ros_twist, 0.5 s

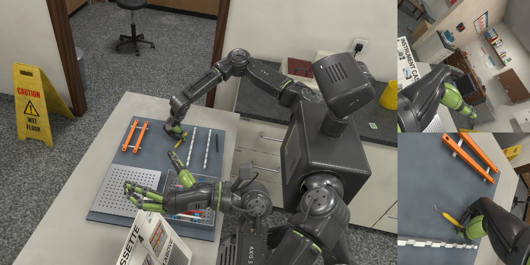R 500 -237 898, -48 -9 -88, 86 -27 -44, 0, tips 20 25 125, 20 44 117, 6 36 72, -9 33 68, -19 34 62. L 470 302 1333, 83 -56 3, -56 -82 10, 96, tips 15 12 123, 21 -106 124, 4 -106 125, -13 -107 122, -28 -104 102. Base. Camera 355 696 1839, 5 -72 -69, -98 -15 9

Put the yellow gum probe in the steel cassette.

right_twist: {linear: {x: -0.002, y: -0.001, z: 0.055}, angular: {x: 0.00, y: 0.00, z: 0.00}}
right_gripper: {position: 0.000}
right_thumb: {thumb_x: -0.005, thumb_y: 0.000, thumb_z: 0.000}
right_index: {index_x: 0.000, index_y: -0.003, index_z: -0.001}
right_middle: {middle_x: 0.000, middle_y: 0.000, middle_z: 0.000}
right_ring: {ring_x: 0.000, ring_y: 0.000, ring_z: 0.000}
right_little: {little_x: 0.000, little_y: 0.000, little_z: 0.000}
left_twist: {linear: {x: -0.001, y: 0.000, z: 0.000}, angular: {x: 0.00, y: 0.00, z: 0.00}}
left_gripper: {position: 0.096}
left_thumb: {thumb_x: 0.000, thumb_y: 0.000, thumb_z: 0.000}
left_index: {index_x: 0.000, index_y: 0.000, index_z: 0.000}
left_middle: {middle_x: 0.000, middle_y: 0.000, middle_z: 0.000}
left_ring: {ring_x: 0.000, ring_y: 0.000, ring_z: 0.000}
left_little: {little_x: 0.000, little_y: 0.000, little_z: 0.000}
cmd_vel: {linear: {x: 0.000, y: 0.000}, angular: {z: 0.000}}
